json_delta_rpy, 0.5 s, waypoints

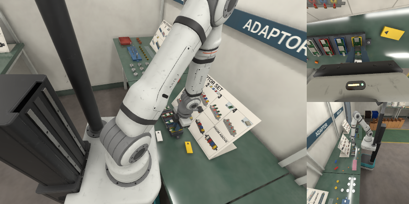R 307 216 854, -8 5 -100, 23 -97 -7, 18. Base. Camera 91 -209 1480, 12 70 -70, 99 -10 7

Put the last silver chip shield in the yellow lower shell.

{"arm": {"position": {"x": -2.8, "y": 1.5, "z": -6.3}, "grip": 0.01}, "base": {"forward": 0.3, "left": 0.1, "turn_left": 0.0}}
